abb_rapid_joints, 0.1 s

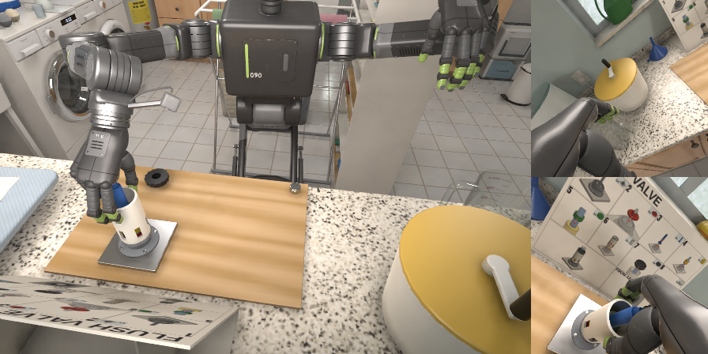R joints 108 41 -85 81 -112 80 -130, 645 -252 138, -2 -2 -100, 98 -17 -1, 51, tips 14 14 125, 23 80 125, 6 81 126, -10 43 56, -22 42 51. L joints 123 64 -65 106 -90 106 -139, 430 319 306, 0 0 -100, -100 0 0, 96, tips 15 12 123, 21 -106 124, 4 -106 125, -13 -107 122, -28 -104 102. Torso joints 205. Camera 1012 11 555, -73 -1 -68, -3 100 1
T_ROB_R: MoveAbsJ [108.1,40.8,-85.5,80.6,-112.4,79.6,-130.3], vmax, fine, tool0;
T_ROB_R: g_MoveTo 51.3;
T_ROB_R: Set_thumb [14.3,13.9,124.6];
T_ROB_R: Set_index [23.3,79.8,125.5];
T_ROB_R: Set_middle [5.8,80.7,125.7];
T_ROB_R: Set_ring [-10.1,42.6,56.1];
T_ROB_R: Set_little [-21.8,42.0,50.7];
T_ROB_L: MoveAbsJ [123.5,64.0,-64.7,106.3,-90.5,106.0,-138.9], vmax, fine, tool0;
T_ROB_L: g_MoveTo 96.0;
T_ROB_L: Set_thumb [15.0,12.0,123.1];
T_ROB_L: Set_index [21.1,-105.7,124.2];
T_ROB_L: Set_middle [4.0,-106.2,125.3];
T_ROB_L: Set_ring [-12.6,-106.9,121.5];
T_ROB_L: Set_little [-28.2,-104.4,102.2];
Set_torso [205.0];

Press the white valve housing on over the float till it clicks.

T_ROB_R: MoveAbsJ [108.0,40.8,-85.5,80.5,-112.4,79.7,-130.3], vmax, fine, tool0;
T_ROB_R: g_MoveTo 54.0;
T_ROB_R: Set_thumb [14.2,12.4,124.6];
T_ROB_R: Set_index [23.4,82.2,125.5];
T_ROB_R: Set_middle [5.8,82.6,125.7];
T_ROB_R: Set_ring [-10.5,42.1,56.0];
T_ROB_R: Set_little [-21.2,41.2,51.1];
T_ROB_L: MoveAbsJ [123.4,64.0,-64.8,106.3,-90.5,106.0,-138.9], vmax, fine, tool0;
